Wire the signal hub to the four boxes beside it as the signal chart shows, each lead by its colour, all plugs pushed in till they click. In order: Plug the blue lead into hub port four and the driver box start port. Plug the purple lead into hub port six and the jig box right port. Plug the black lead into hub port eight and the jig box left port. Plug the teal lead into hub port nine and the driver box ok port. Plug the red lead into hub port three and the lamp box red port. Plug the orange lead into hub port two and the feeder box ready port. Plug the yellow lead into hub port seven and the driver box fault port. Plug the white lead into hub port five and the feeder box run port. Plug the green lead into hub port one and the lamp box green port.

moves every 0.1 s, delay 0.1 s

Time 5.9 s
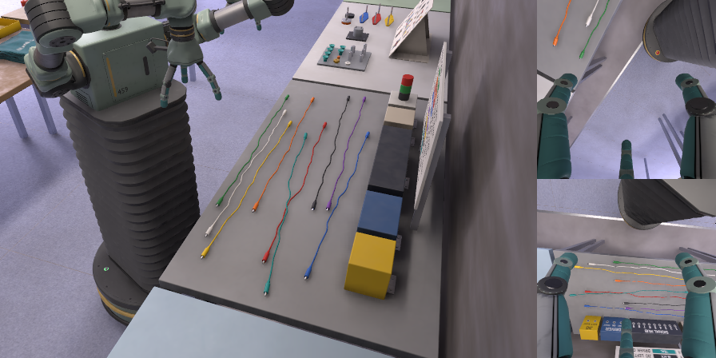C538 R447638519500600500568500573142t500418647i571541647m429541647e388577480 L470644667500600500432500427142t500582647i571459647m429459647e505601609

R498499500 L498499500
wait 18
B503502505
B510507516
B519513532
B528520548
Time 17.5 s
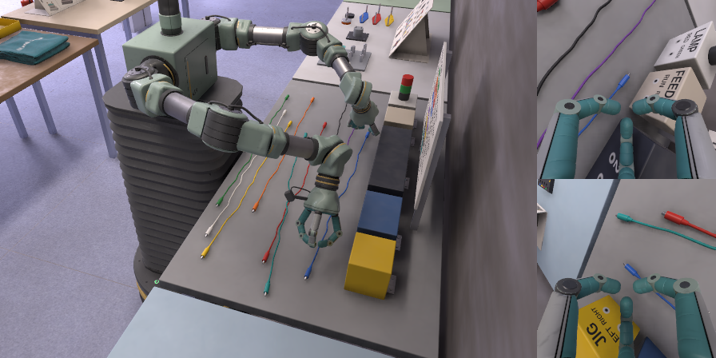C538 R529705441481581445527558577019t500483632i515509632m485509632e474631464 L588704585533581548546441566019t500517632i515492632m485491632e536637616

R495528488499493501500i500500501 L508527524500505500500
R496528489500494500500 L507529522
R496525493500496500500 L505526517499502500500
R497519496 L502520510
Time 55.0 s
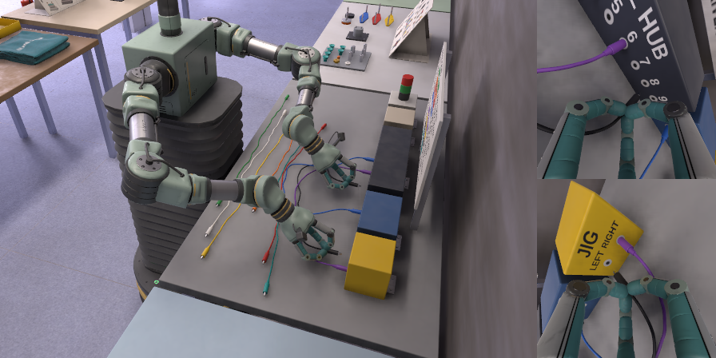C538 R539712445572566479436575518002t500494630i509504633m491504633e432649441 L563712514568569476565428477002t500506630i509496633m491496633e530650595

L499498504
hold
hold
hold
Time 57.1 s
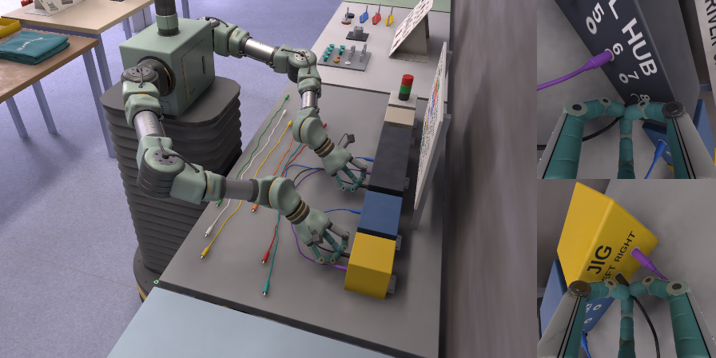C538 R548711442571567479435574518002t500496629i509507633m491506633e441649444 L571712512570567477564426479002t500505629i509494633m491494633e528652593

R494498503 L495499504
R495498503
L497498504
hold
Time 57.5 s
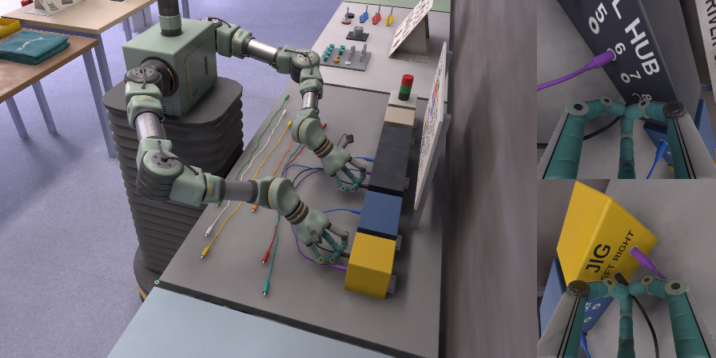C538 R547712442571567479436574518002t500494630i509505633m491504633e439649443 L570712512571567478564426480001t500506630i509495634m491495634e529652594

hold
hold
L497498502
hold
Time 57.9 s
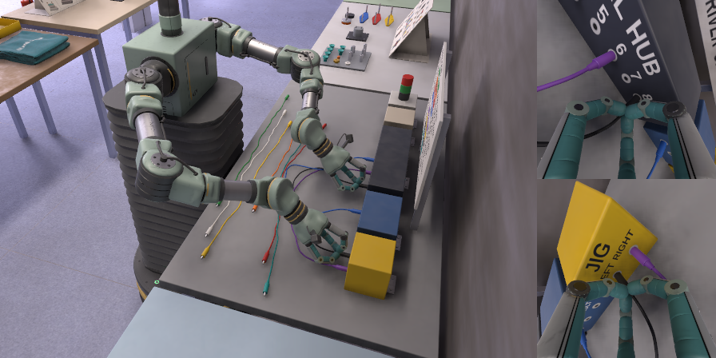C538 R547712443572567479436575518001t500494630i509504633m491504633e439649443 L570712513571567478564426480001t500506630i509496634m491496634e529652594

hold
Rt500502499i491496493m509496493 Lt500498498i491504492m509504492
R497498502t500496501i498500497m502500497 Lt500504500i498500496m502500496
Rt500492502i502503499m497503499 Lt500507502i503497499m497497499
Ri503504499m496504499 Lt500507502
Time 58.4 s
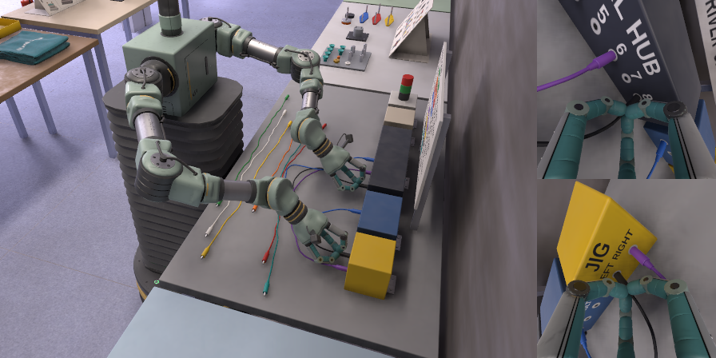C538 R547712443572567479436574518002t500493630i509504633m491503633e438649443 L570712513571567478564426480002t500507630i509497633m491496633e529652594

R498498502i503504500m496504500 Li503496501m496496501
R499497502i502501500m498502500 L499497502i502498500m498499500
R497492502500501501500 L496489503500498501500
R495484502500503501500 L492478506500496501500
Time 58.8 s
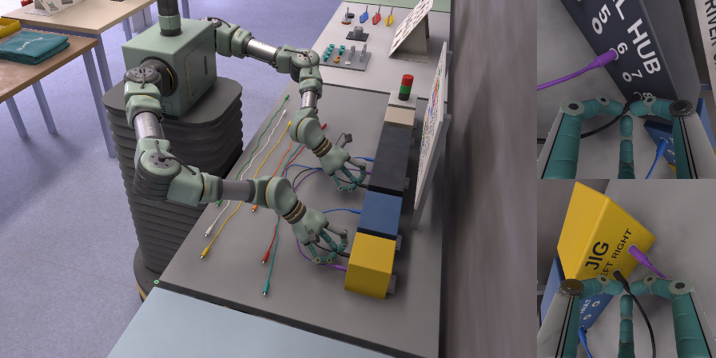C538 R546711443571567479436574518012t500486632i512507632m487507632e438649443 L569712513571567478564426480013t500514632i512493633m487493633e529652594

R491477502501508501500 L487469512499490501500
R488474503502513501500 L484467518498483502500
R485473502502517501500e503485500 L481469524498479503500
R483474501502519502500e503485500 L480472527499477503500
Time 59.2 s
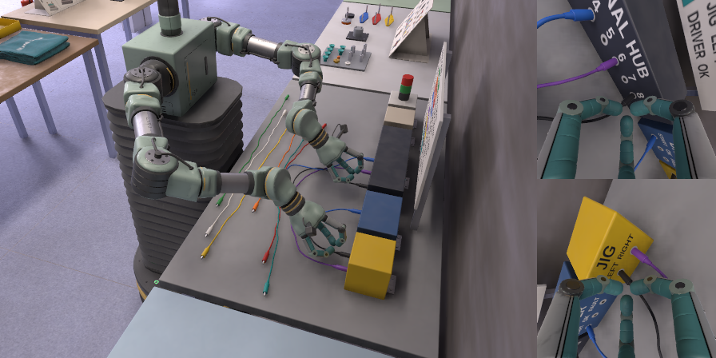C538 R544705443569568474436573524013t500486632i512507632m487508632e437646442 L566703516572568484567427487013t500514632i513492632m487493632e529646594

R482476499502519502500 L480477531499477503500
R480478499503519502500 L480482534499476503500
R478481498503519502500 L480486537499476503500
R475483498503519502500 L480489538499476503500
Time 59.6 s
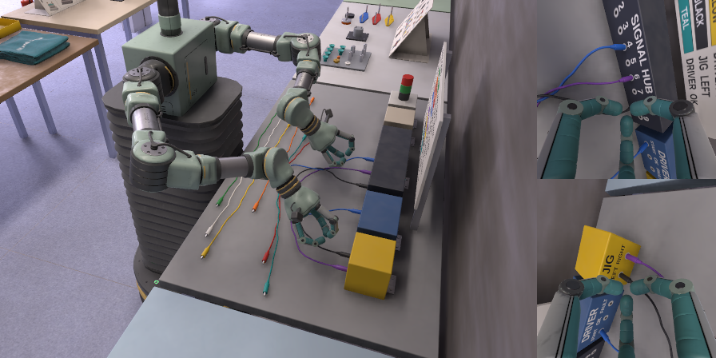C538 R537697442560570462442571540013t500486632i512507632m487508632e437641442 L559695527571570503570429508013t500514632i513492632m487493632e529637593

R474487497502518502500 L479492539499476503500
R472490495502518502500 L480495540499476503500
R472494495502518502500 L480497540499476503500
R472497494503519502500 L481499540499476503500
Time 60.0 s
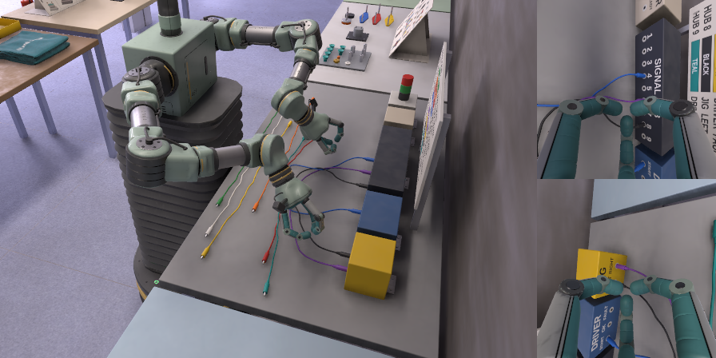C538 R528693440549573452452569555013t500486632i512507632m487508632e435638442 L552692541565573521567432529013t500514632i513492632m487493632e528626594

R472500494503519503500 L481501540498476504500
R472502494503519503500 L481504540498476504500
R472505494502519503500 L481506540499476504500
R473508494502519502500 L482507540499476503500
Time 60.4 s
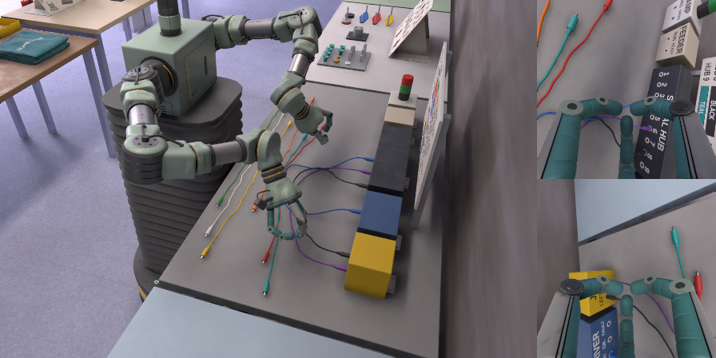C538 R517693438534576445464565567013t500486632i512507632m487508632e434636442 L545693555554576537558435549013t500514632i513492632m487493632e527618596

R474511493502519502500 L482508539499477503500
R476513494503518502500 L483511539499477503500
R478515494503518502500 L483514538499477503500
R480517495503518502500 L484516536498477503500
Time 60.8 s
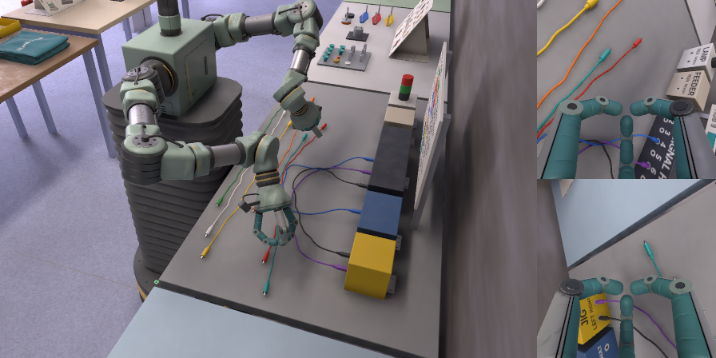C538 R508697435519578441480562576013t500486632i512507632m487508632e433636441 L538696569539578549544438565013t500514632i513492632m487493632e527614600

R484518496502517502500 L487517530498479503500
R489516498502514502500 L489518523499483503500
R494513500501510501500 L493516515499487502500
R497509501501507501500 L496512509500491501500
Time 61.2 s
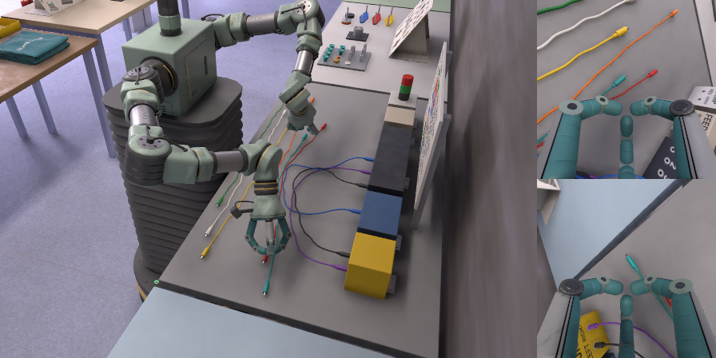C538 R502704433505580441494559580013t500486632i512507632m487508632e435638442 L533703580522580555528440575013t500514632i513492632m487493632e530615605

R498505501500504500500 L498507505500495501500
R498501501500502500500
hold
hold
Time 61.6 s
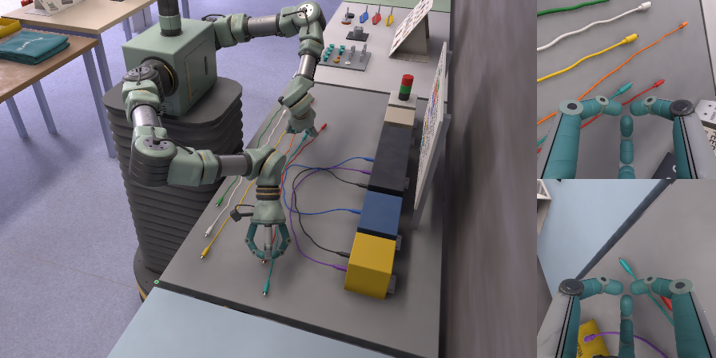C538 R501707433501581441499559581013t500486632i512507632m487508632e437638442 L532707582516581557523441577013t500514632i513492632m487493632e531618606

hold
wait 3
R500502496500501500500t500496500i503502500m498501500 L500503506499503500500t500503500i502499500m497498500
R500507490500502500500 L500508511499508500500
R500514485500503500500 L501516516500512500500e509518515
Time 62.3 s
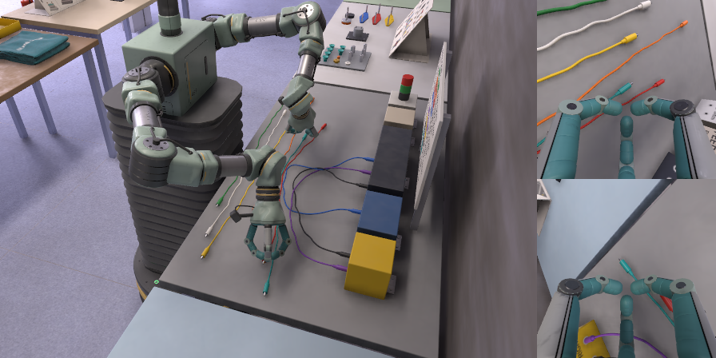C538 R501708432500581441500559581016t500484632i514508632m487508632e437639442 L532707583517581556524441577016t500516632i514492632m486492632e531618606

R500518483500504500500 L501520517500515499500
R500520485 L501522515500514499500
R500519488499502500500 L500520511500511500500
R499517493499501500500 L500517507500506500500
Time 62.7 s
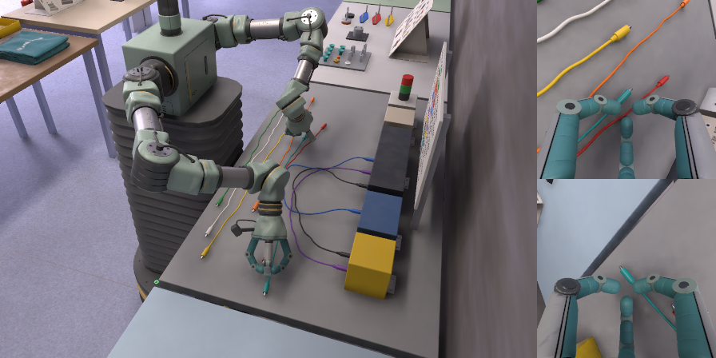C538 R501715426497581442503558581019t500482632i515509632m486509632e438642443 L533715588527581552536441572019t500517632i515491632m484491632e534624611

R499514497 L499514505
R499510499 L499511503
R499506501 L499507502
R499502501 L500503501
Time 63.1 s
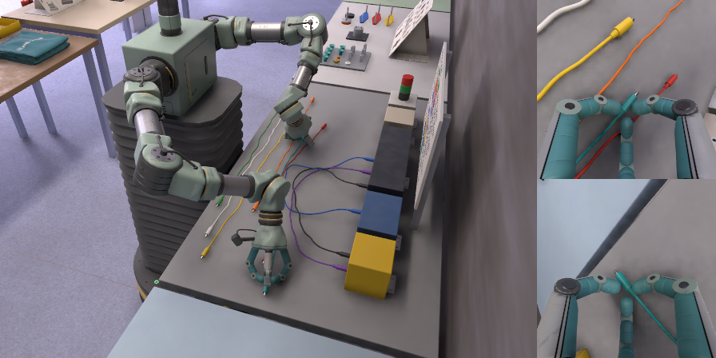C538 R501720424497581441504559581019t500482632i515509632m486509632e439645443 L533720590529581551539441571019t500517632i515492632m485492632e535629612

L500502502
Ri500501501m499501501 L500502502i500498501m501499501
hold
hold
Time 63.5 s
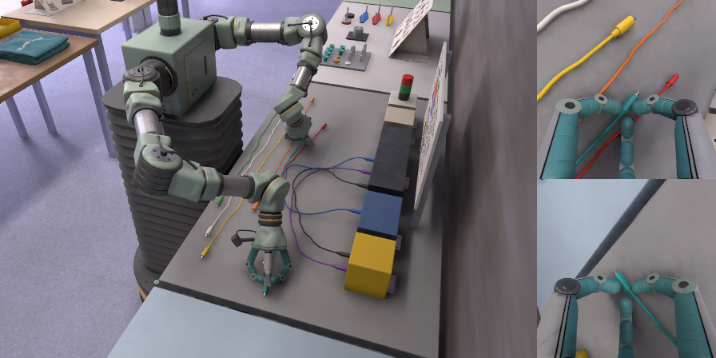C538 R501720424497581441504559581019t500482632i515508632m485508632e439645443 L533720589529581551539441571018t500517632i515493632m485492632e535630612

Rt500505501i496498501m504498501 Lt500495500i496501500m504501500
Rt500505500m504498500
Rt500505500i496498500m505498500 Lt500496500i495501500m504501500
R499500501t500505500i495498500m505498500 Lt500496500i495501500m504501500
Rt500504500i495498500m505498500 Lt500496500i495501500m504501500
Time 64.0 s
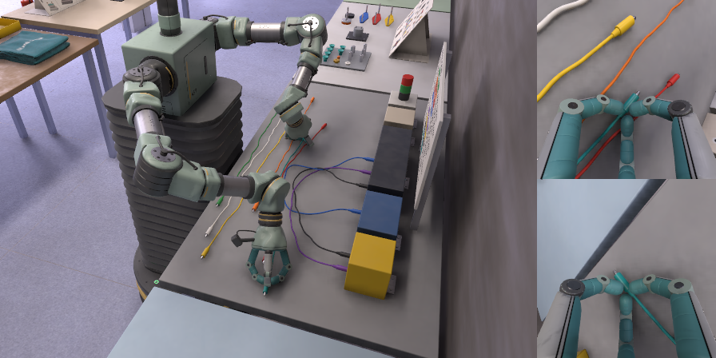C538 R501720424497581441504559581010t500487633i512506633m489506633e439645443 L533720589528581551539441571011t500513632i513495632m488494632e535630612

Rt500499500i499500500m505498500 Lt500498500i495501500m504501500
Rt500502498i495498496m504498496 Lt500499499i497500498m502500499
Rt500503498i494497495m505498495 Lt500497498i494502496m506502496
R499497501 L500499502
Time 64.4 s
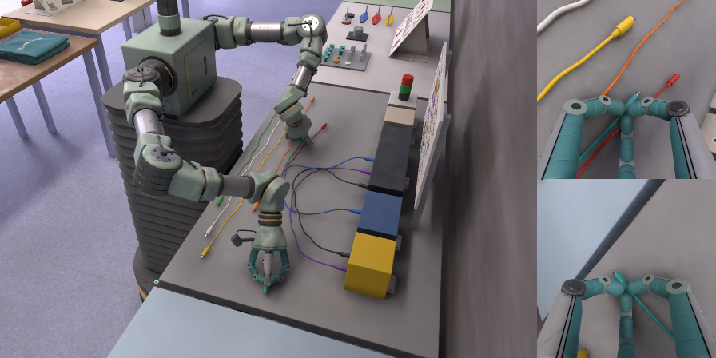C538 R501720424497581441504559581007t500488632i511505634m491504634e439646443 L533720589529581551539441571007t500510632i511495633m490495633e535630612

R500492502i493497495 L499494501t500497499i494502497m506503496
R500484504500498500500i492497494m506497495 L499485498500503500500t500497499i493502497
R501473508500493500500t500502499i492496494m507497494 L497474495500507500500t500497499i492502496m507504495
R500464511500487500500t500502499i492497494m508496494e488484495 L496465492499513500500t500497498i492502495m508504494
